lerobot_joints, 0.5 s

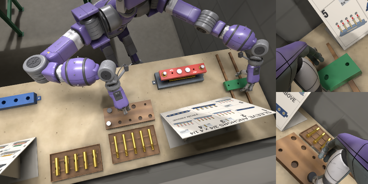R joints 148 74 -100 131 -110 81 -112, 471 -261 116, 0 0 -100, 99 -17 0, 43, tips 15 17 124, 24 76 125, 6 76 125, -10 40 66. L joints 118 27 -29 14 57 -71 -45, 725 381 49, 0 0 -100, -92 38 0, 78, tips 15 0 124, 24 -93 125, 6 -93 125, -10 -40 66. Torso joints 326. Base. Camera 657 -340 920, -23 21 -95, 56 82 4
{"right_j1.pos": 147.6, "right_j2.pos": 74.0, "right_j3.pos": -99.6, "right_j4.pos": 131.5, "right_j5.pos": -109.8, "right_j6.pos": 81.4, "right_j7.pos": -111.9, "right_grip.pos": 45, "right_thumb_x.pos": 15.0, "right_thumb_y.pos": 17.5, "right_thumb_z.pos": 124.2, "right_index_x.pos": 24.1, "right_index_y.pos": 75.9, "right_index_z.pos": 125.3, "right_middle_x.pos": 5.9, "right_middle_y.pos": 76.0, "right_middle_z.pos": 125.3, "right_ring_x.pos": -10.0, "right_ring_y.pos": 40.2, "right_ring_z.pos": 66.1, "left_j1.pos": 118.0, "left_j2.pos": 27.1, "left_j3.pos": -28.9, "left_j4.pos": 14.3, "left_j5.pos": 56.8, "left_j6.pos": -70.6, "left_j7.pos": -45.2, "left_grip.pos": 81, "left_thumb_x.pos": 14.6, "left_thumb_y.pos": -0.2, "left_thumb_z.pos": 124.2, "left_index_x.pos": 24.2, "left_index_y.pos": -92.9, "left_index_z.pos": 125.5, "left_middle_x.pos": 6.0, "left_middle_y.pos": -93.1, "left_middle_z.pos": 125.4, "left_ring_x.pos": -9.8, "left_ring_y.pos": -40.2, "left_ring_z.pos": 66.0, "t1.pos": 326.4, "forward.pos": 0.0, "left.pos": 0.0, "turn_left.pos": 0.0}

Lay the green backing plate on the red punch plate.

{"right_j1.pos": 141.9, "right_j2.pos": 77.4, "right_j3.pos": -102.4, "right_j4.pos": 133.7, "right_j5.pos": -117.7, "right_j6.pos": 77.0, "right_j7.pos": -110.6, "right_grip.pos": 45, "right_thumb_x.pos": 15.1, "right_thumb_y.pos": 17.4, "right_thumb_z.pos": 124.3, "right_index_x.pos": 24.1, "right_index_y.pos": 75.9, "right_index_z.pos": 125.2, "right_middle_x.pos": 5.9, "right_middle_y.pos": 76.0, "right_middle_z.pos": 125.3, "right_ring_x.pos": -10.0, "right_ring_y.pos": 40.3, "right_ring_z.pos": 65.8, "left_j1.pos": 116.3, "left_j2.pos": 28.2, "left_j3.pos": -29.3, "left_j4.pos": 18.4, "left_j5.pos": 57.3, "left_j6.pos": -71.4, "left_j7.pos": -43.2, "left_grip.pos": 81, "left_thumb_x.pos": 14.7, "left_thumb_y.pos": -0.9, "left_thumb_z.pos": 124.2, "left_index_x.pos": 24.1, "left_index_y.pos": -92.3, "left_index_z.pos": 125.5, "left_middle_x.pos": 5.9, "left_middle_y.pos": -92.4, "left_middle_z.pos": 125.4, "left_ring_x.pos": -9.8, "left_ring_y.pos": -40.1, "left_ring_z.pos": 65.4, "t1.pos": 324.1, "forward.pos": 0.1, "left.pos": 0.1, "turn_left.pos": 0.0}
